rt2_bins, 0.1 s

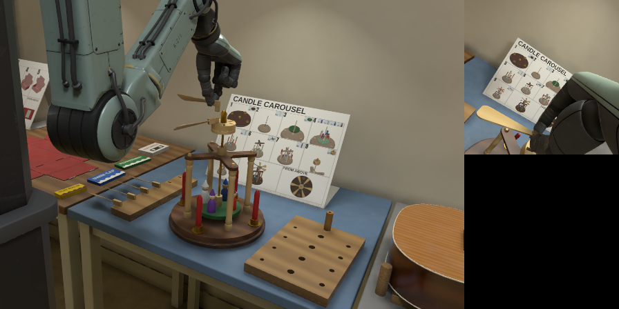R 526 69 337, 8 4 -100, 99 -7 8, 0, tips 19 45 148, 22 66 149, 8 53 76, -13 51 67. Base. Camera -276 -415 527, 83 44 -34, 49 -87 7

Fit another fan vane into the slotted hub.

0 128 128 126 129 126 128 254 129 128 128 128 128 128 128 129 128 128 129 128 128 128 128
